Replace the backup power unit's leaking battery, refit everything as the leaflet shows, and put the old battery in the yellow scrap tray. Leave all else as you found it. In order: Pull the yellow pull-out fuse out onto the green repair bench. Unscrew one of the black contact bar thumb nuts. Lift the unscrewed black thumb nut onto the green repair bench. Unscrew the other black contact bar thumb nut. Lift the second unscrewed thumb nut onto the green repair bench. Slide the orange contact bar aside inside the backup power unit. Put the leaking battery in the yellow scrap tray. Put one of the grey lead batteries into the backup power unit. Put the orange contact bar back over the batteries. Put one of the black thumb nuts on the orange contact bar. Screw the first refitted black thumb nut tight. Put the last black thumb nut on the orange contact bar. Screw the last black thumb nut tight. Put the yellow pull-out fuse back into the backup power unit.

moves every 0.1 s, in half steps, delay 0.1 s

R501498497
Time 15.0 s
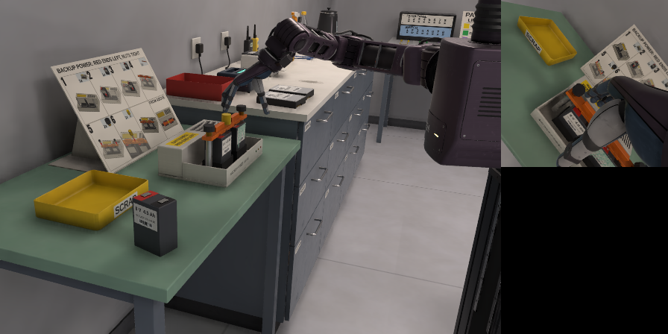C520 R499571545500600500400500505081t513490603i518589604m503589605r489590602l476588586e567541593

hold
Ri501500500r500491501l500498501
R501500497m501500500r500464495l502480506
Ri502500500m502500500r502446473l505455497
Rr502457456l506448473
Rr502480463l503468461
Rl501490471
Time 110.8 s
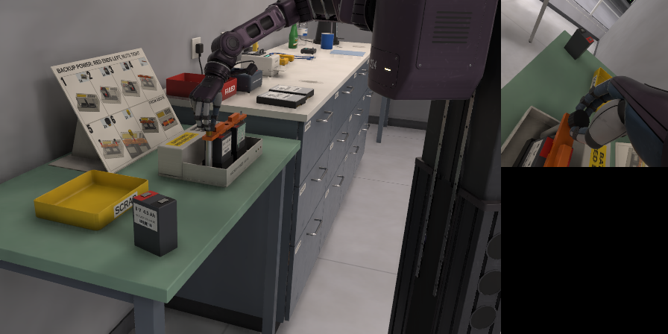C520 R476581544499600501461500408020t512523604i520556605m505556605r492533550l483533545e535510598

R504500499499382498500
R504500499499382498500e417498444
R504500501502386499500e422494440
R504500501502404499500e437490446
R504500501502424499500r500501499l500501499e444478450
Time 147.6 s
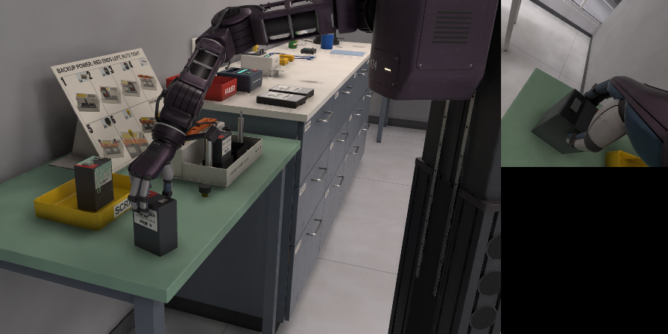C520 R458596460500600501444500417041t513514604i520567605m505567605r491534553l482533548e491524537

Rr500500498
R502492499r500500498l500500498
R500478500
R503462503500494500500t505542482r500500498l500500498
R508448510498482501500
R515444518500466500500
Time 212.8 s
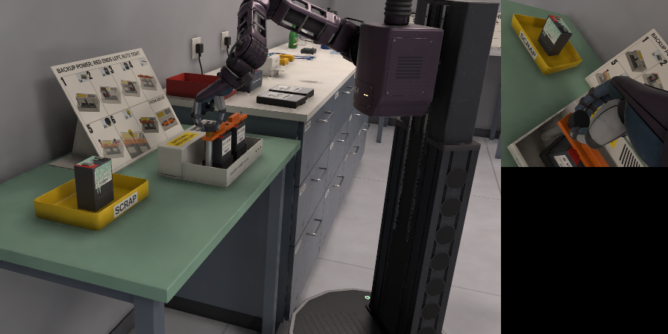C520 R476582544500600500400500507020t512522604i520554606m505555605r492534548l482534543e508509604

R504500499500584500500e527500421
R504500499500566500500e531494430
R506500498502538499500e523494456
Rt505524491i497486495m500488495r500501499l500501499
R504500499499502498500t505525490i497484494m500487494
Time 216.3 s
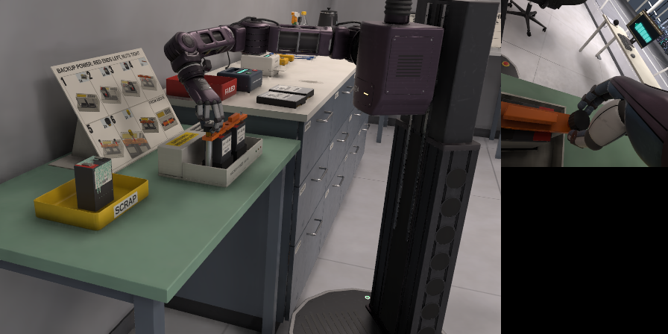C520 R476582543500600499569500428029t513519604i520561605m506559606r492534555l482533550e501535608

R502498499501504502500t500499500i500496500m500495500
R502498499501506502500i500496500m499500500
R502500499500514500500i500498501m500501500
R502500499500536500500t501512498i500497499m500494498
R502500499500562500500t502522494i499492497m500489496r500500498l501500498
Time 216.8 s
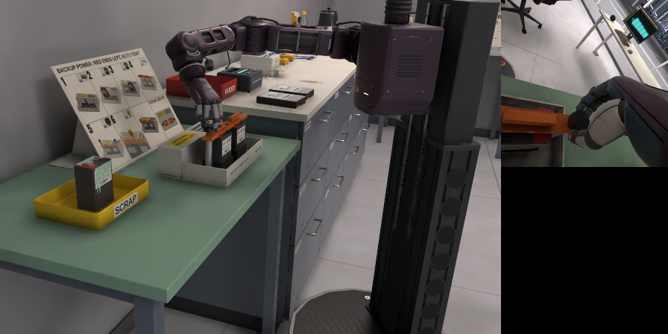C520 R476582543500600500564500424026t513519605i520557605m505557606r492534555l482533550e501534611

R502500499500584500500t502522493i499491496m499489495e505464570
R504500499500598500500t502523492i498490497m499488495r500500497e511440562
R504500499500596500500t503525491i498488497m499487495l501500498e516422539
R504498499498586501500t503525490i498488496m500486494r500500498e522408507
R502498499498576501500r500500498l500500498e526410483
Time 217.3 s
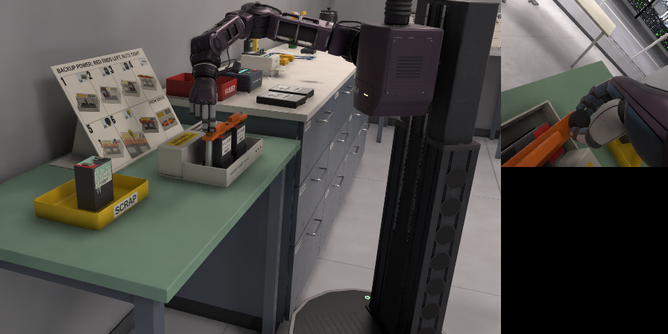C520 R476582544499600501497501400021t512523604i520556605m505555605r492534552l483533547e503523625

R502498499499566498500r500500498l500500498e524428472
R504498499499560498500e518450473
R504498499500556500500t503523492i498489497m499487495r500500498l500501498e508478480
R504498499500562500500t504525490i498488496m499486494e498502488
R501498497500570500500r500501498e497506478
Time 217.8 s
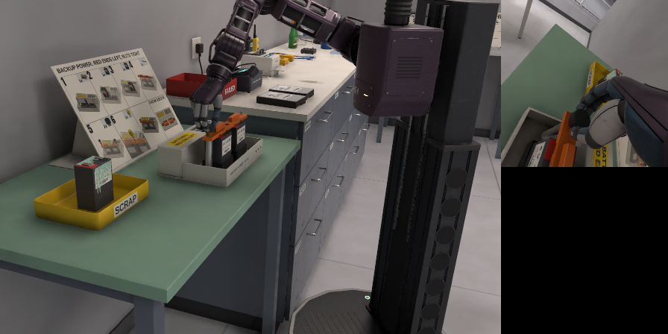C520 R476582544500600500441500419020t512523604i520556605m505555605r492534550l483533545e508507620

R501500497500586500500l500501499
R503498497501602502500t503522492i499489497m500488495e495514444
R503498497500610500500t502524491i499488496m500487494r499501499e494524434
R501498497500612500500t502525490m500486494l500501500e508508413
R501498497502610499500i498488496e526488398
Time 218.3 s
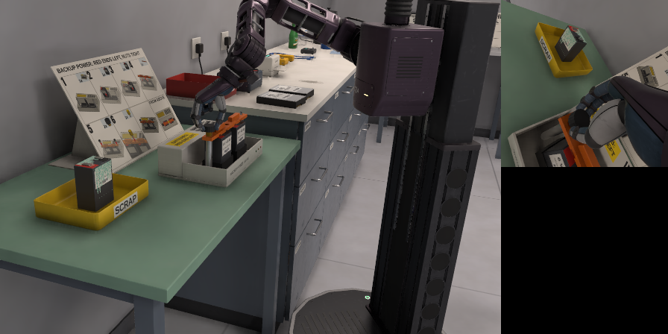C520 R477582544500600500401500486020t513523604i520556605m505555605r492535548l482534543e507510609

R503496497502602499500t503526490r500501499e528492405
R504498499500584500500e528496422
R504498499500564500500e530494434
R504498499500536500500e522494459
Rt503518494i499492498m500490496
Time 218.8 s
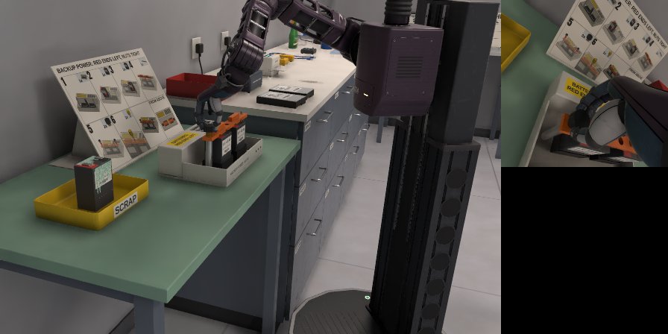C520 R477582544500600500423500563020t512523604i520556605m505555605r492536547l482535543e514508587

R502498499500502500500t503518495
hold
Rt502514496i499494498m500492497
R502498499500496500500t501505499i499498500m500497499
R502498499500488500500t500499500i500501500m500501500e494500513
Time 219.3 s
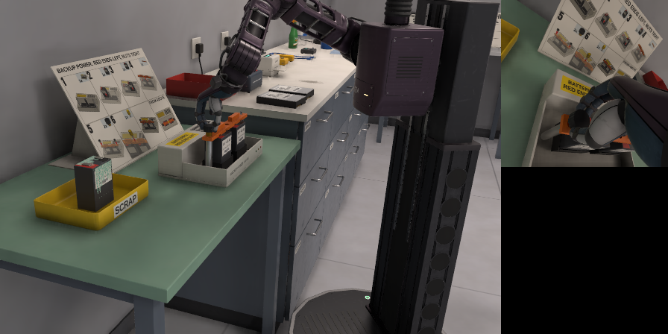C520 R477582544500600500426500568021t512522604i520556605m506555605r492536547l482535543e515507585

R502498499500462500500t500497500i500503500m500503500e480504541
R502498499500432500500t500496500i500505500m500505500e476498564
R502498499500406500500t500494500i500507500m500507500r500500503l500498502e480486577
R504498499500390500500t500496500i500504500r500499503l500499502e472506601
R504500499499382498500m500503500r500498506l500498505e464534621
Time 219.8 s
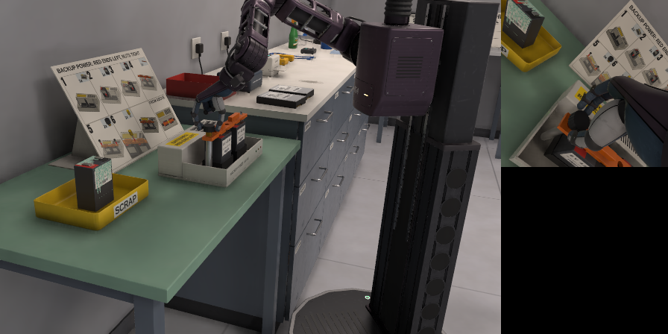C520 R477582544500600501402500518034t512516604i520563605m506562605r492536548l482534544e511506597

R501500502497380499500r500500503l500500503e472536615
R501500502498386501500m500499500r500500503l500500502e488524593
R504500499498396501500r500500502l500500501e496518567
R504500499500410500500l500500501
R501498497498424501500r500499502l501499502
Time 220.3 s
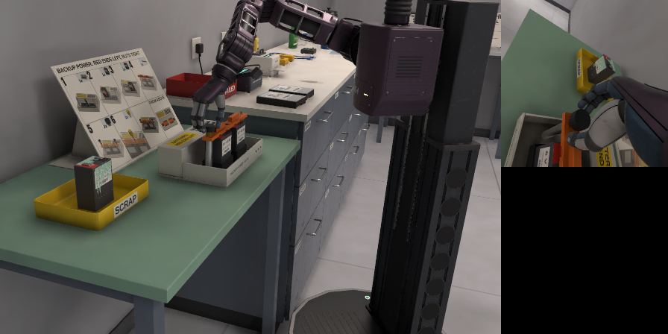C520 R477582544500600501433501426036t512515604i520563605m506563605r492534553l482533548e505513622

R499498498497430499500
R498500501499428498500
R499500498502420499500l500500501
R501500497501410502500
R503500497498400501500
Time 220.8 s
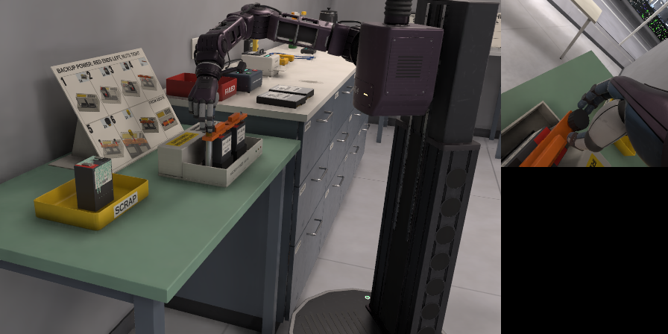C520 R476582544500600501496501400036t512515604i520563605m505563605r492534555l482533550e503526627

R504502499500394500500e494540428
R505500496500406500500e498516416
R504498494500430500500e503498425
R504498499501460502500e503492454
R502498499501486502500
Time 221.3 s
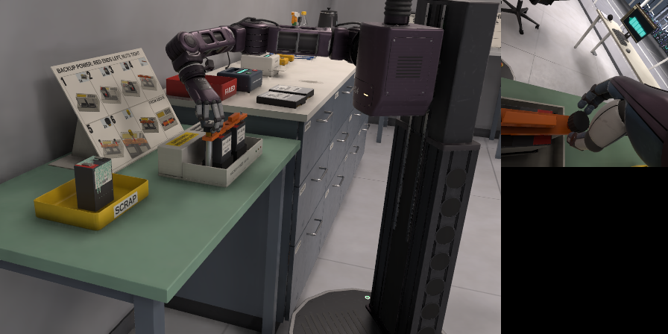C520 R477582543501600499567499426036t512515604i520563605m505563605r492534555l482533550e501535611

hold
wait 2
R502500499
Rt500505500i500496500m500495500
hold
Ri500496500m500495500
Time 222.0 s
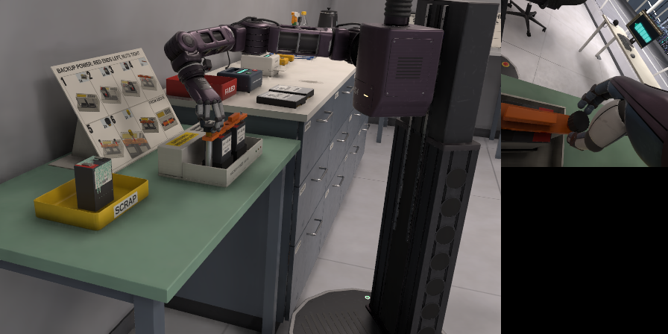C520 R477582543500600499569500428035t512515604i520563605m505563605r492534555l482533550e501535609

Rt500504500i500496500m500495500
R502500499501502502500t500504500i500496500m500495500
Rt500499500i500496500m500497500
R502500499500504500500i500496500m500500499
R501502497t501507499i499498500m500495498
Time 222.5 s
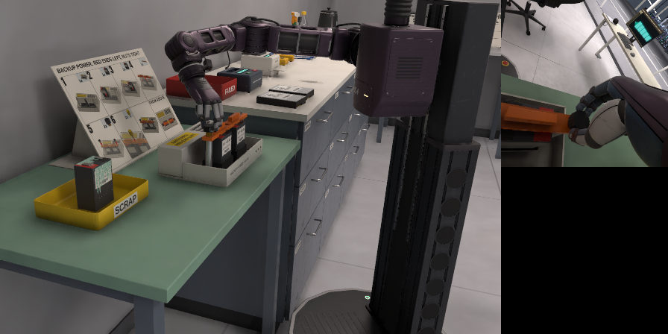C520 R477582543499600500568500427024t512520605i520556605m506556606r492534555l482533550e501534609

R501502497500504500500t502521495i498493498m499489496r500501498l500500498
R503500497500508500500t503530489i498487496m499484494r500500497l501500498
R503500497500526500500t504533485i498485494m499483492
R503500497500554500500r500500498l501500498
R502500499500580500500t504532486r500500498e502468571
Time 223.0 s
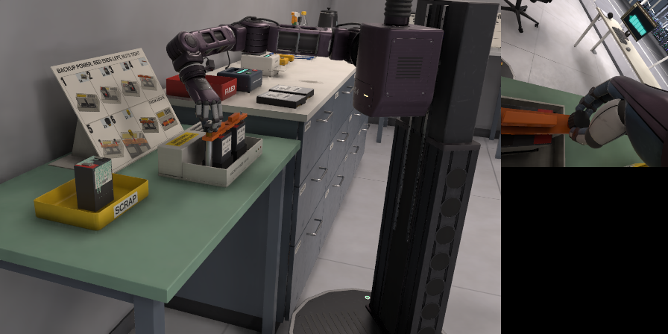C520 R476582543500600500561500421020t512522604i520554605m505554605r492534553l483533548e501534612

R502500499500596500500r500500498l500500498e509444567
R502498499500598500500r500500498l500500498
R502498499500590500500
R502498499500578500500r500500498l500500498
R502498499500572500500e524420477
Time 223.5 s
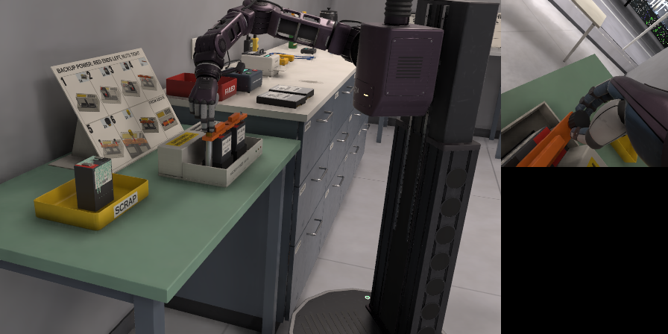C520 R476582544500600501493501400020t511522604i520554605m506555605r492534550l483533546e504520625

R502498499500566500500e517448477
R502498499500560500500e508474480
R501498497500562500500t509531487m499482492r500501499l500501499e501498485
R499498498500568500500e499502479
R499498498498562501500t512531486
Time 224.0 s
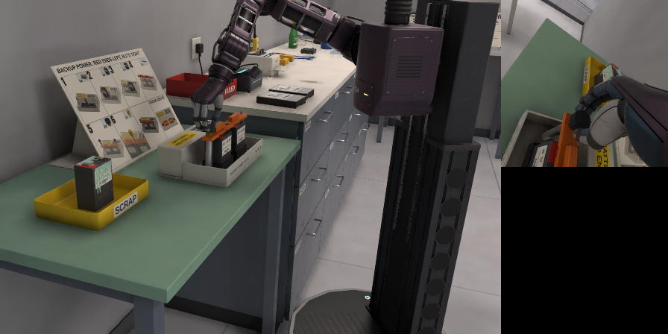C520 R477582544500600501433501426019t507523604i521553604m506556605r492534548l482533544e507508620

R502498499499546503500
R502498499500532500500t514532486r499501499l500501500
R502500499500498500500m497481491
hold
Rt515532486r500501499l500501499
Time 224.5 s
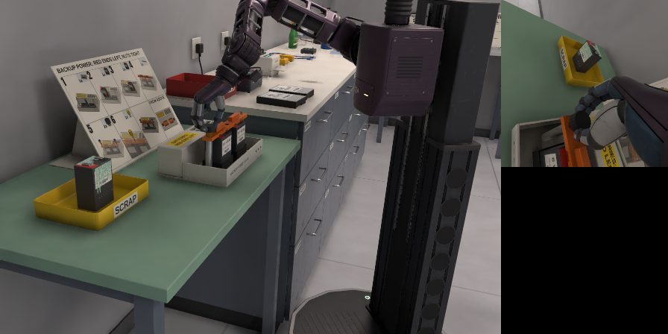C520 R476582544500600500413500450019t507523604i521553604m507556605r491535547l482534543e507508616

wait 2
Rt513528489i497489497m498484493
Rt506512497i499495499m499493498
Rt500499500i500501500m500501500
R500498500t500497500i500502500m501503500
R502482499t500496500i500504500m501504500
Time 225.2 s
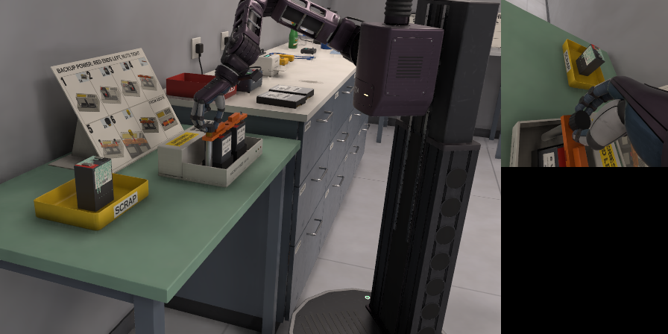C520 R476582544499600500415499448023t507521604i521555605m506557606r491536546l482535542e507508616

R503464501t503489500i500512500m500510500r500498502l500499501
R506456511t504491500i499512500m500508500r500498505l500498504
R511458526t504495500i499506500r500499504l501497504e517470530
R516470552500498500500r500500506l501499505e518474553
R519486574m499500500r500500504e517484574
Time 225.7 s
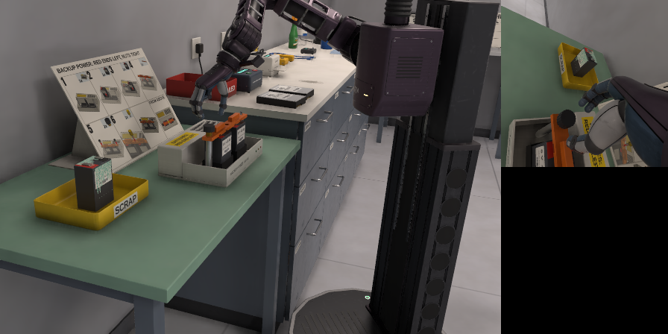C520 R477573548499600500415499448043t511512604i520567605m506566606r492534551l482533546e510503620

R521500592r500500504e518500593
R525510603502498499500t501501501l500500501e517524610
R526512605l500500501e524536617
R524510606502498499500l500500501e533546620
R522512607502498499500e545550618
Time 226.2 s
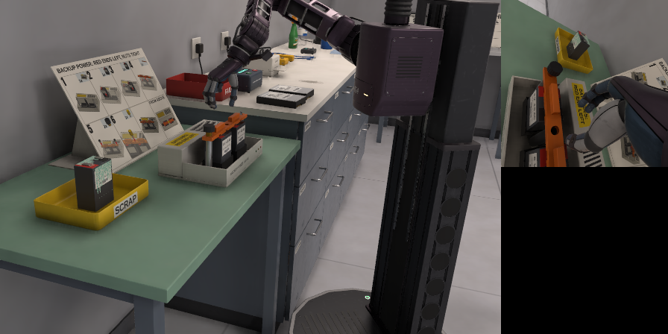C520 R483574574499600500416499446041t512512605i520566605m505566606r492534555l482533549e515506646

R523516608501498497500e557562616
R523520608501498497500e570568611
R525526608502496499500e580576601
R524536604e587578591
R523548598e590578575
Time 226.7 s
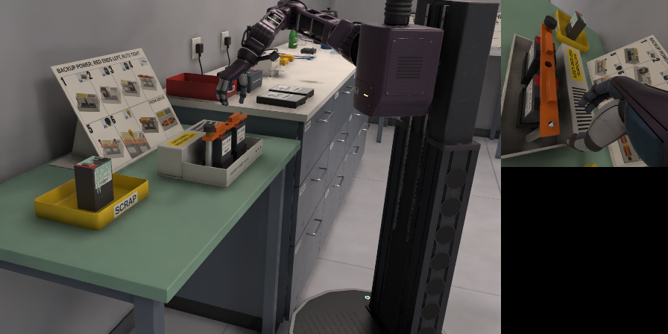C520 R489580603500600500417499444041t513513605i520566605m505566606r492534555l482533550e531522675

R520562586502498499500
R517570573
R511572551
R507568532
R505558513
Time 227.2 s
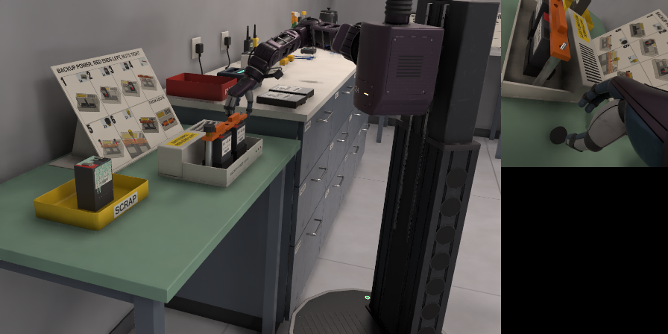C520 R494597622500600500418500443041t513513605i520566605m505566606r492534555l482533550e551538688

R503544501
R501524496
hold
hold
hold
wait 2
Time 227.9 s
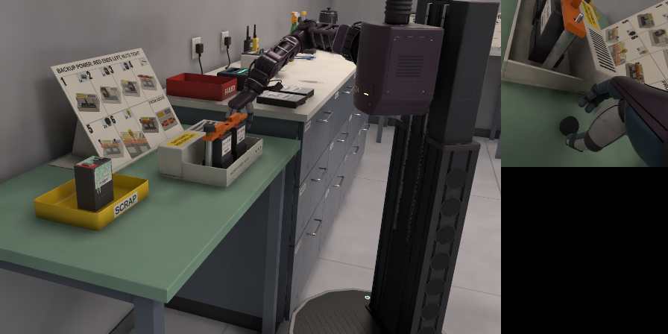C520 R494605623500600500418500443041t513513605i520566605m505566606r492534555l482533550e550539688

R499500498
hold
R499500498
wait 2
R503518497e500510500
R506536498
R504536499
R504526499
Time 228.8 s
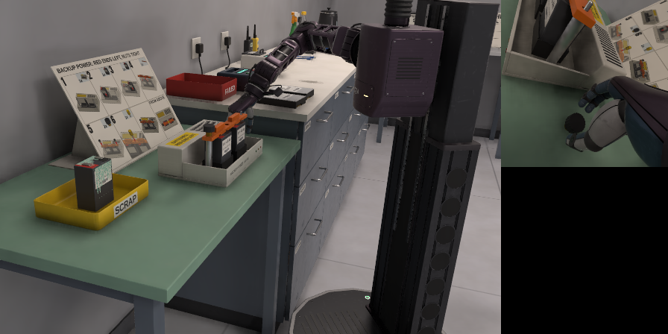C520 R494610623500600500418500443041t513513605i520566605m505566606r492534555l482533550e550541688

R503514497
hold
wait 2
Rt500506500i500495501m500495500
R499498498500498500500
Ri500495500m500494500
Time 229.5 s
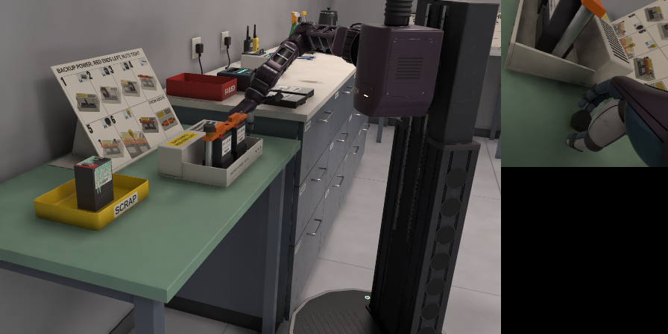C520 R495612623500600500418500443039t513514605i520565605m505565606r492534555l482533550e548541687

R500500500500500500500t500505500i500493500m500494500
Rt500505500i500493500m500494500
Rt500506500i500494500m500494500
Rt500501499i500493499m500499499
R499500498t500503499i499497499m500498499
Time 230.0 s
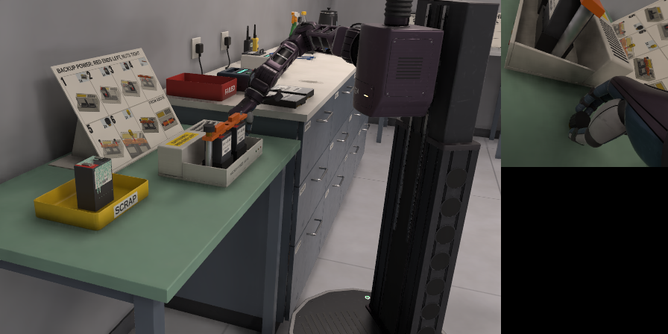C520 R495612623500600500418500443023t513521605i520555606m505557606r492534555l482533550e549541688

Rt501511497i499495499m500495498r500500499
Rt502519495i499494498m500492497r500500497l500500498
Ri499493498
Rt501516496l501500498
Rr500500498l501501498
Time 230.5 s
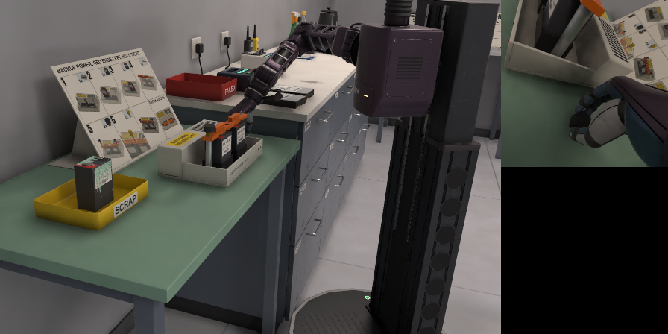C520 R494612623500600500418500443021t513522604i520554606m505557605r492534553l482533548e548541687

R501498497r500500498
R501488497500490500500
R501474496500478500500r500500498l500500498
R501460496500464500500
R499448492500450500500
R498438488500436500500t501517495i499492497m500491497r500501498l500500498
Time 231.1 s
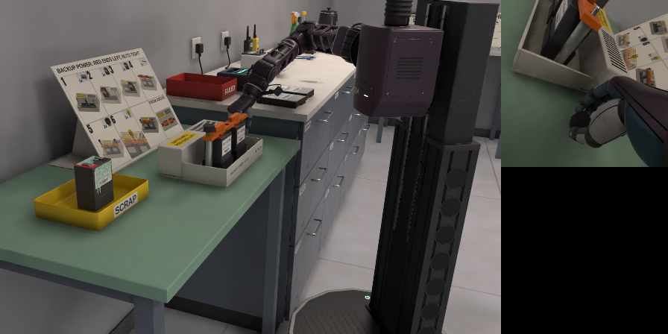C520 R495607623500600500427500431021t513522605i520554606m505557605r492534550l482534545e550541688

R498434482500426500500t501519494i498491497
R502434474500420500500t501521493i498490497m499489496r500501498l500501499
R503438467500418500500t502522493m499489496
R504444463500416500500t502521493r500501499
R503448459500416500500
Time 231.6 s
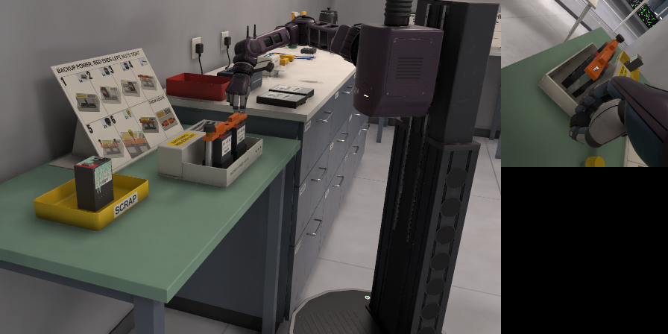C520 R494591618499600500484500401020t513523604i520553605m505557605r492535548l482535543e544536685

R502450457501418497500
R499450456502418499500
R498454452500422500500e430466433
R500458451500426500500e437454429
R503466454500436500500e449440427
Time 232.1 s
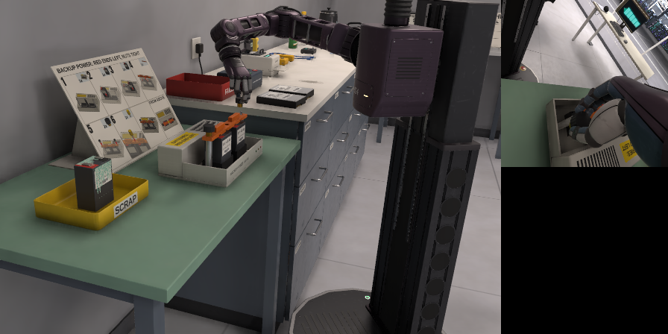C520 R494578607499600500556500417020t513523604i520553605m505556605r492536547l482535543e525528671

R504476458500448500500e464428428
R507494466502460499500e476440436
R506508475502466499500t501518495i499491497m500490497l500500499e480462448
R504520486500472500500t500514496i499493498m500492498e484482461
R502524495501478502500m500492497e489492474
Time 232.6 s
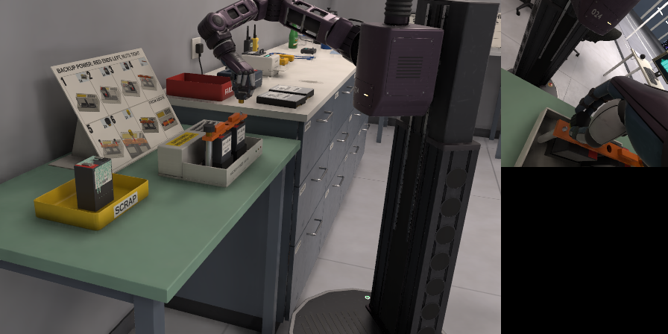C520 R495574597500600500587500451020t513523604i520553605m505557605r492536547l482535543e515514654

R503516497501486502500t500515496e494498487
Re499500496
hold
R502498499
hold
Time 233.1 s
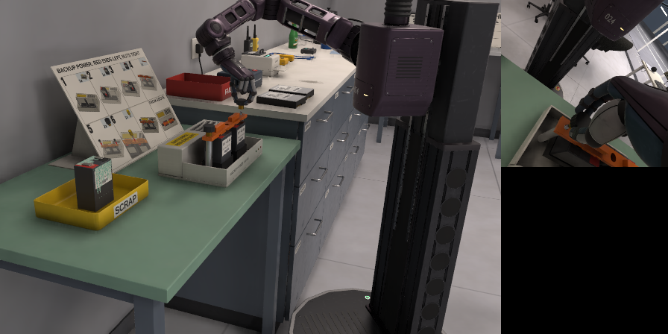C520 R495577596500600500592500461020t512522605i520553605m505556605r492536547l482535542e514513650

hold
R504500499
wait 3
R502500499501500497500e500492494
R502500499502500493500e498482482
R501500497503500490500e496474472
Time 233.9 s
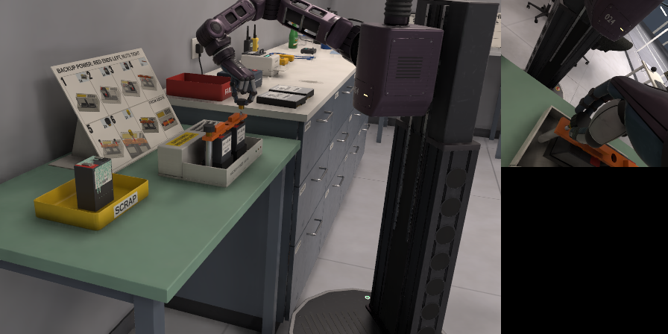C520 R496577597500600500592500460020t512522605i520553605m505556605r492536547l482535542e514512650

R501500497502500489500e496470463
R502500499503500490500e498472465
R502500499502502493500e500478470
R504500499e500486481
R504500499501500497500
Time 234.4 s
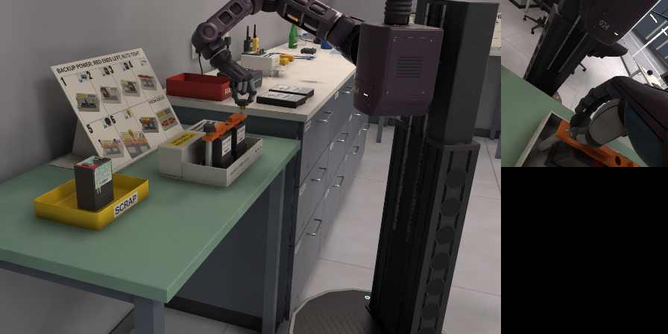C520 R496578597509600502591492460020t512522605i520553605m505556605r492536547l482535542e513506641

R504502499502500499500
R502506499
R502508499
R502508499e497516510
R499508498e496518512
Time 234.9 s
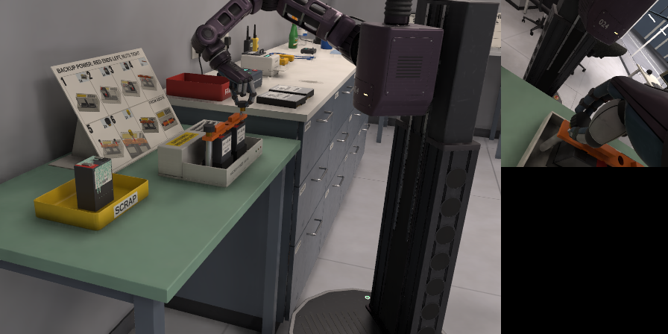C520 R496579597510599503591492459020t512522605i520553605m505556605r492536547l482535542e512505640

R499508498t502516495e496514508
R499510498t502518494i499492497m500490497e496512506
R500512500t502520493i498490496m500489496
R500514500i498489496
R499500498m500488496
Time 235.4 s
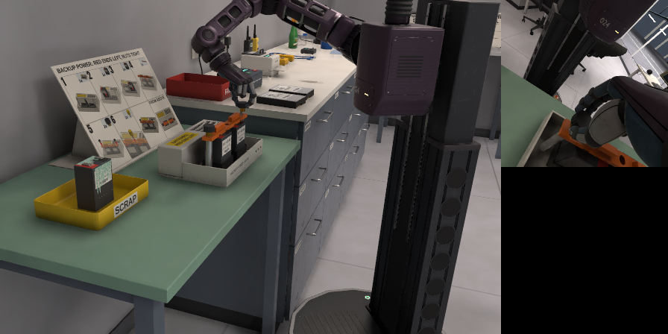C520 R496580597510599502591492460019t513523604i520554605m505557605r492536547l482535542e512508642

R499498498t501519494
hold
hold
hold
hold
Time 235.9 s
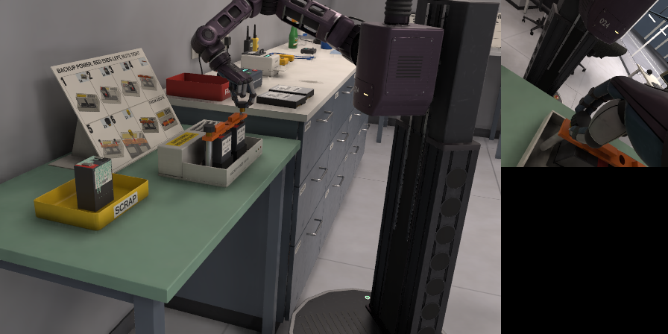C520 R496579597510599503591492460020t513523604i520553605m505557605r492536547l482535542e512508642

Re500494494
R502498499
R502496499e504488492
R504496499t500517495i499491497m500490496e501490491
R503498497501500497500t500514496i499493498m500492497e500492489
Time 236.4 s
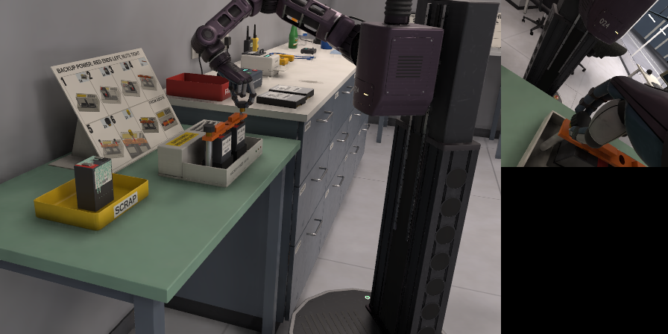C520 R496579597510599503591492459020t513523604i520553605m505557605r492536547l482535542e512507641

Re498496494
R504500499
R504502499t501515496
R501506497
R501508497e496516506
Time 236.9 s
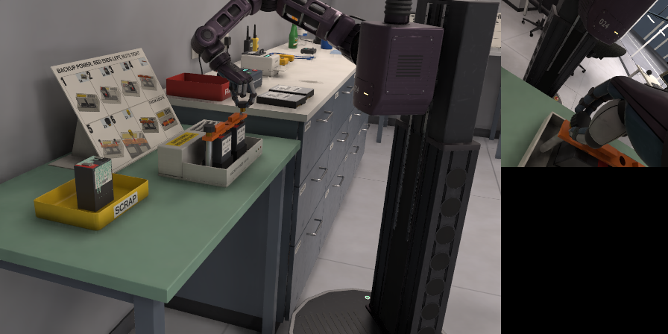C520 R496579597511599503591491459020t513522604i521553605m506557605r492536547l482535542e512506640

R501512497t501517496i498492498m499490497e495520510
R499514498t501519494i498491497m499489496e494518508
R499500498t501520494i498490497e501498497
Rm500488496e502492495
hold
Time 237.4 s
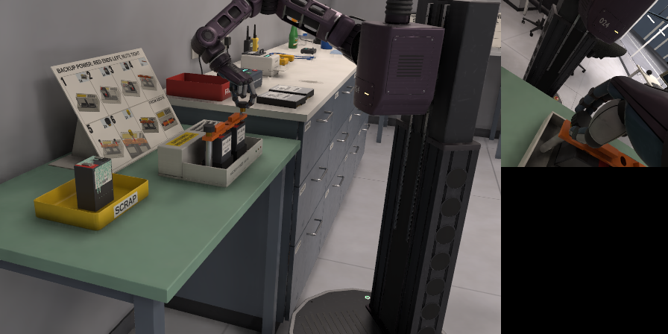C520 R496580597511599503591491459020t513523604i520553605m505557605r492536547l482535542e512508641

hold
hold
hold
R501496497500508500500
R501492497500516500500
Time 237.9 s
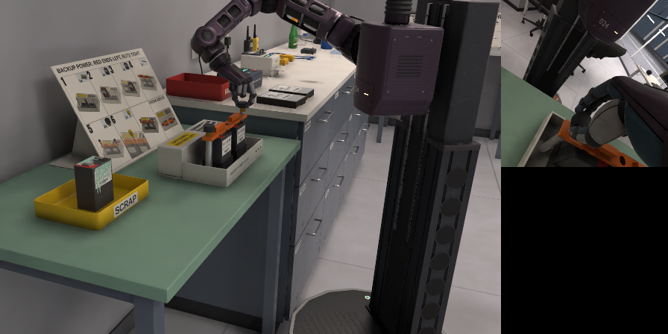C520 R496579597511599503591491459020t513523604i520553605m505557605r492536547l482535542e512507640

R502492499501524497500t501517495i498492497m499490496e508508529
R503492501501530497500t501515496i499493498m499492497e510514541
R503494501501534497500e514516546
R503496501502538499500e516516545
R502496499499538498500e518518545
